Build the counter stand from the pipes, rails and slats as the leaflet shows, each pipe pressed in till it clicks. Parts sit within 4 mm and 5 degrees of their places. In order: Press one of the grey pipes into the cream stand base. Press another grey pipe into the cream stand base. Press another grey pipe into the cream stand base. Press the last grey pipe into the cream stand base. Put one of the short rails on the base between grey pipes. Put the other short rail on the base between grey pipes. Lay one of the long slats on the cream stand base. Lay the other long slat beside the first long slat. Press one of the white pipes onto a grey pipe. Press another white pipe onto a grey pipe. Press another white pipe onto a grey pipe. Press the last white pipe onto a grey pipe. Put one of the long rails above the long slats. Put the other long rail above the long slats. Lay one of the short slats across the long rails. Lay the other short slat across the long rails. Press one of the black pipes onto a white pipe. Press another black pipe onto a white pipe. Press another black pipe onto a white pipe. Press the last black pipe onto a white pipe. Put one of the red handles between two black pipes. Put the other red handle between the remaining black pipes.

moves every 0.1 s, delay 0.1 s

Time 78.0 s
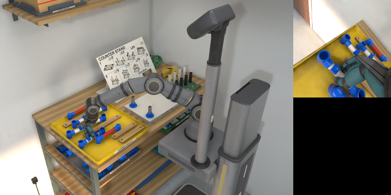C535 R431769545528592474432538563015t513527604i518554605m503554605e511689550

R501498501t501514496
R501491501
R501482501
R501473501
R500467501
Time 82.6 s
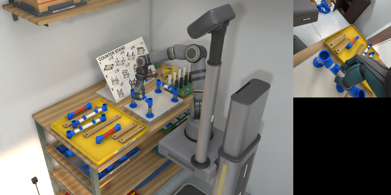C535 R494747607523594524436534431014t513527604i517553605m504554605e561665580

R500501498502500500500
R500503497503501500500
R500504497503501500500
R499505499
R500506500
R500506501
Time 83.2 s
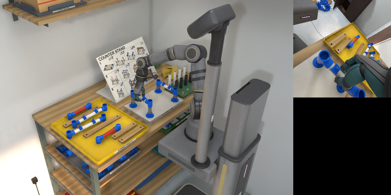C535 R494749606524593527436536432014t513527604i517553605m504554605e561664579

R500507501
R500506501
R500505500
hold
hold
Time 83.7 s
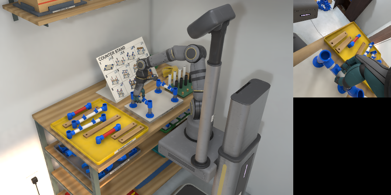C535 R494751607524593527436536432014t512527604i517553605m504554605e560665580

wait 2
R500500500
R500502500
R500504500
R500505500
R501505500
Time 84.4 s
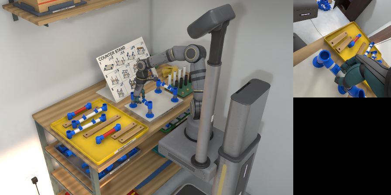C535 R494752606524593527435536432014t512527604i517553605m504554605e560665580

R501505500t502514496
R501505500
hold
hold
hold
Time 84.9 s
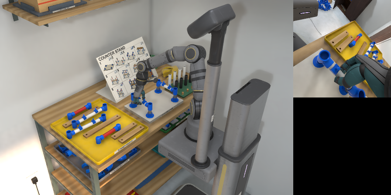C535 R494754606524593527435536432015t513526604i517553605m503554605e560666581

R500500501t501511497i500493498m499497499
R500499501t500504499i500498499m500499500
R500498501t500499500i500501500m500501500
Rt500499500i500501500m501501500
R500498501t500498500i500502500m500502500
R500496500t500498500i500502500m500502500
R498489499500503501500t500494500i500505500m500505500
R495480497500507502500
R487475493500513504500m500503500
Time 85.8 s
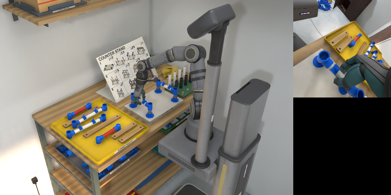C535 R494753606524593527435536433022t513523604i517557605m504557605e560665580

R480473489500519505500
R473477485500523506500
R469482483499525507500
R467487482499526507500
R466491482499526508500
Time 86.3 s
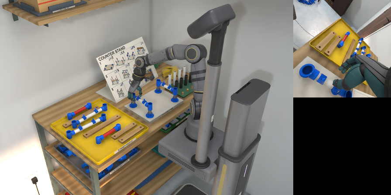C535 R486743601523595520417530453029t513519604i517560605m504560605e559661573

R465494481500526508500
R465496481500527508500
R466498480500526508500
R467501480499527508500
R468504480499526508500
